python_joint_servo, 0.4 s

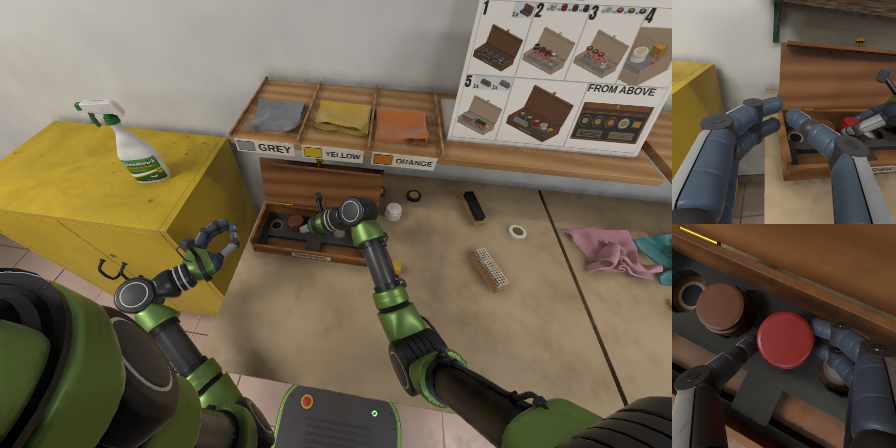R joints -28 20 92 42 -81 80, 595 142 845, 50 29 -82, 50 -87 0, 47, tips 0 -31 145, 12 33 147, -12 33 147. L joints 53 -13 123 90 -101 23, 467 348 966, 99 -14 -8, -14 -99 0, 4, tips 0 11 145, 12 -10 146, -12 -10 147. Torso joints 534. Base. Camera 106 12 1531, 59 9 -80, 14 -99 0
right.servo_j([-0.494, 0.353, 1.597, 0.728, -1.409, 1.398])
right.gripper.move(0.047)
right.move_thumb(0.000, -0.031, 0.145)
right.move_index(0.012, 0.033, 0.147)
right.move_middle(-0.012, 0.033, 0.147)
left.servo_j([0.917, -0.225, 2.152, 1.575, -1.769, 0.402])
left.gripper.move(0.004)
left.move_thumb(0.000, 0.011, 0.145)
left.move_index(0.012, -0.010, 0.146)
left.move_middle(-0.012, -0.010, 0.147)
torso.move(0.534)
base.move(0.000, 0.000, 0.000)

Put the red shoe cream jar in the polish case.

right.servo_j([-0.493, 0.352, 1.595, 0.729, -1.408, 1.396])
right.gripper.move(0.048)
right.move_thumb(0.000, -0.033, 0.145)
right.move_index(0.012, 0.035, 0.147)
right.move_middle(-0.012, 0.034, 0.146)
left.move_middle(-0.012, -0.010, 0.146)
